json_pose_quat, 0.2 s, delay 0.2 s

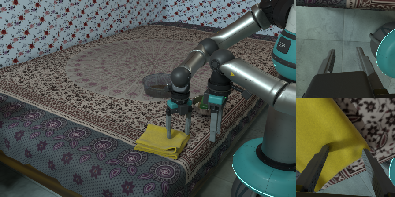R 415 -51 33, 0 0 -100, -98 -18 0, 64. L 365 167 160, -1 0 -100, -60 -80 0, 40. Camera 723 960 689, -17 -88 -44, -98 19 0
{"right": {"position": [0.415, -0.051, 0.033], "rotation": [0.000, 0.767, -0.641, -0.001], "gripper": 0.064}, "left": {"position": [0.365, 0.167, 0.160], "rotation": [0.000, 0.949, -0.315, -0.004], "gripper": 0.040}}

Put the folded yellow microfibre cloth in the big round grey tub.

{"right": {"position": [0.415, -0.051, 0.024], "rotation": [0.000, 0.770, -0.638, -0.002]}}
